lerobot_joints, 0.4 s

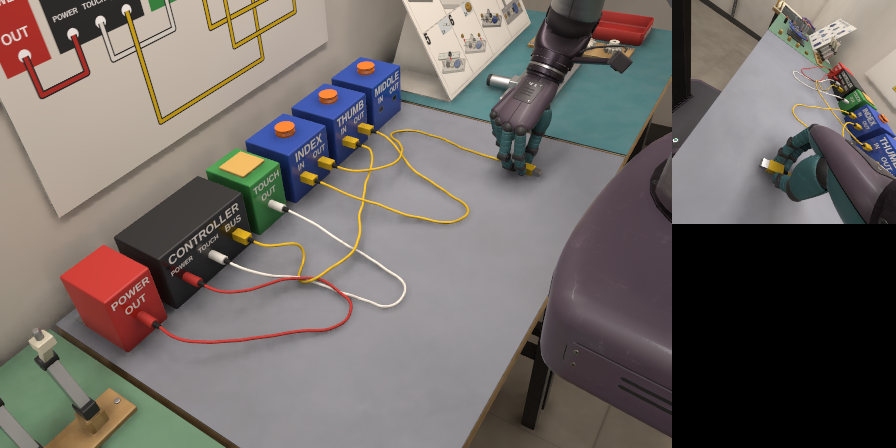R joints 47 76 -11 66 -142 -73 25, 391 -336 815, -3 0 -100, 16 99 0, 8, tips 15 35 124, 24 58 126, 6 57 125, -10 41 58, -21 40 53. Torso joints 789. Base. Camera 43 451 1394, 55 -54 -64, -75 -66 -8
{"j1.pos": 47.3, "j2.pos": 75.7, "j3.pos": -11.2, "j4.pos": 65.7, "j5.pos": -142.4, "j6.pos": -73.1, "j7.pos": 24.5, "grip.pos": 8, "thumb_x.pos": 14.7, "thumb_y.pos": 34.5, "thumb_z.pos": 124.4, "index_x.pos": 23.6, "index_y.pos": 58.1, "index_z.pos": 125.9, "middle_x.pos": 6.0, "middle_y.pos": 57.0, "middle_z.pos": 125.0, "ring_x.pos": -9.6, "ring_y.pos": 40.9, "ring_z.pos": 58.0, "little_x.pos": -21.3, "little_y.pos": 40.1, "little_z.pos": 53.1, "t1.pos": 788.7, "forward.pos": 0.0, "left.pos": 0.0, "turn_left.pos": 0.0}

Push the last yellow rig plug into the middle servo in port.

{"j1.pos": 46.7, "j2.pos": 72.2, "j3.pos": -11.8, "j4.pos": 68.5, "j5.pos": -142.1, "j6.pos": -73.2, "j7.pos": 24.8, "grip.pos": 0, "thumb_x.pos": 16.7, "thumb_y.pos": 52.5, "thumb_z.pos": 118.3, "index_x.pos": 21.5, "index_y.pos": 47.2, "index_z.pos": 121.9, "middle_x.pos": 5.4, "middle_y.pos": 49.6, "middle_z.pos": 121.8, "ring_x.pos": -9.7, "ring_y.pos": 41.3, "ring_z.pos": 57.3, "little_x.pos": -21.2, "little_y.pos": 40.8, "little_z.pos": 51.8, "t1.pos": 788.7, "forward.pos": 0.0, "left.pos": 0.0, "turn_left.pos": 0.0}
